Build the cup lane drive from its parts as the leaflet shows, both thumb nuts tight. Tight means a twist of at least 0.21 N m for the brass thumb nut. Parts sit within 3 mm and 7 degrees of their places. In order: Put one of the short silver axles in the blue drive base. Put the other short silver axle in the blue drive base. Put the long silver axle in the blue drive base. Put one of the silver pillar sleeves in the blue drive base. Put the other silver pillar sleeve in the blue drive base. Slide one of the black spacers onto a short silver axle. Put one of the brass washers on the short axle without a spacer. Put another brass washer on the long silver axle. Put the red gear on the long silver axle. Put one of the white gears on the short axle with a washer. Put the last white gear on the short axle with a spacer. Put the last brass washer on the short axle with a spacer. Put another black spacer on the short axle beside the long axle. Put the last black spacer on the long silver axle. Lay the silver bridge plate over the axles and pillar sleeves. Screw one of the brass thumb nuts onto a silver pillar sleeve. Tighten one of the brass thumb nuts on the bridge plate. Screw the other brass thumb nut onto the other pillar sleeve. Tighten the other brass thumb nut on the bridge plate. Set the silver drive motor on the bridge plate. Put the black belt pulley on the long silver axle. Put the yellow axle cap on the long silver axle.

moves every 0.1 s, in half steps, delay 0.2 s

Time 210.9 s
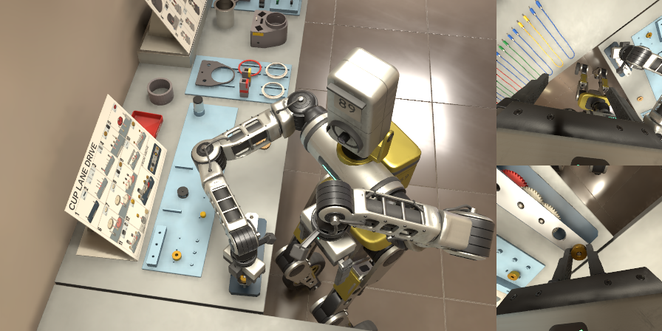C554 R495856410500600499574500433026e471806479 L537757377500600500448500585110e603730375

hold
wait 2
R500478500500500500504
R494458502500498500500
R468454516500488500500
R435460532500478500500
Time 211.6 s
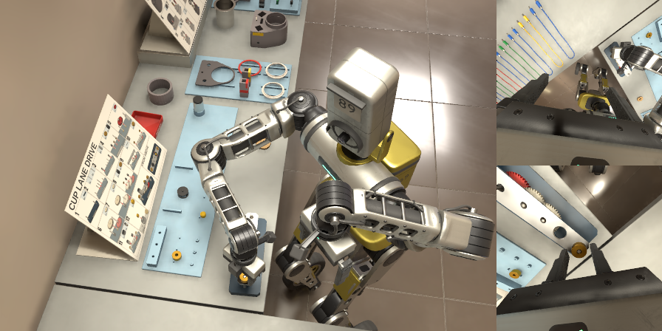C554 R495851411500600499575500434040e471804479 L537757377500600500448500585110e603730375

R413478541500472500500
R406492545500470500500
R403500543502468499500
R401500544503468501500
R402504546501468502500
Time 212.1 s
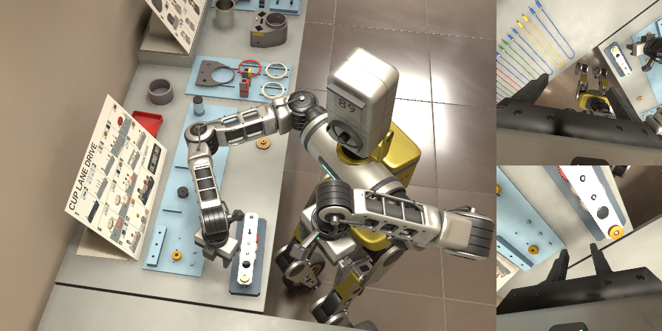C554 R475845420500600499588499452040e466800490 L537757377500600500448500585110e603730375

R406508545500468500500
R419524539500474500500
R436538529500478500500
R457552521501484502500
R473558514501490502500
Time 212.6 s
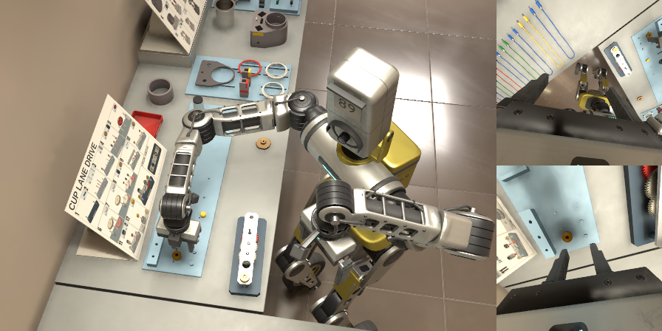C554 R450849432500600500598499478040e464800502 L537757377500600500448500585110e603730375

R485552506
R494538502
R500520500
hold
hold
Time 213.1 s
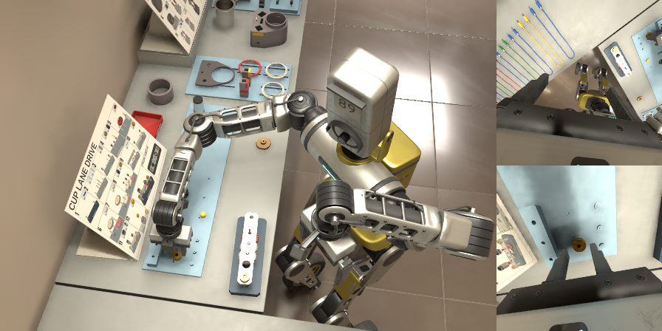C554 R445862434500600500599500485040e464805504 L537757377500600500448500585110e603730375

R500506500
R500516500
R500524500
R500524500
R500520500
R500514500
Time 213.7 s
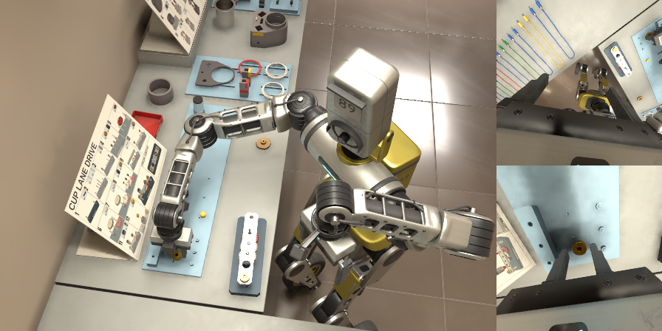C554 R445865434500600500599500485040e465807504 L537757377500600500448500585110e603730375

R500508500
hold
hold
hold
R500500500500500500460
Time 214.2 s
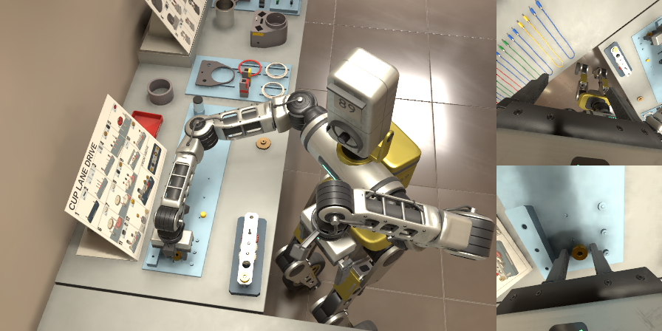C554 R445869434500600500599500485040e465808503 L537757377500600500448500585110e603730375

hold
hold
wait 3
R500480500
R502456499
R505426502500494500500
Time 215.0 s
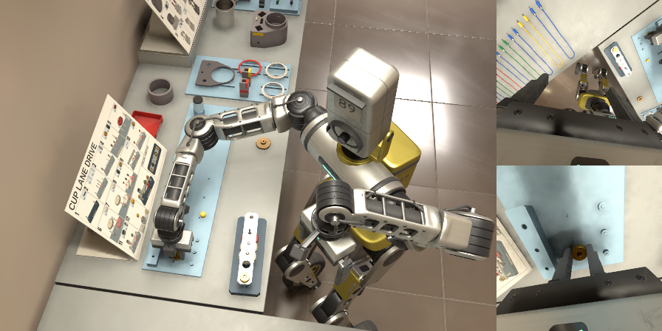C554 R445869434500600500599500485026e465808503 L537757377500600500448500585110e603730375

R511410506500482500500
R527412512500458500500
R544428521501436497500
R552454526501426497500
R555478527500420500500
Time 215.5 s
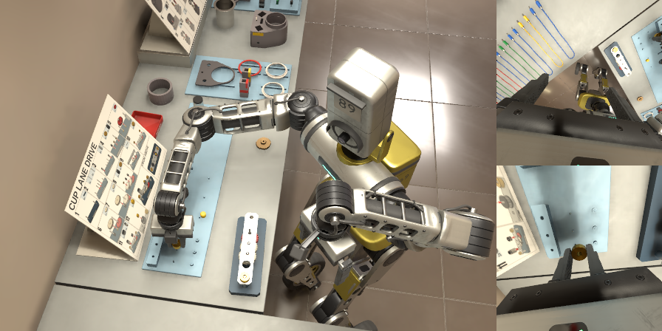C554 R449848436500600500600501508026e463798508 L537757377500600500448500585110e603730375

R557494526500418500500
R557500526501418497500
R555502527501418497500
R555500527500418500500
R557500526500418500500
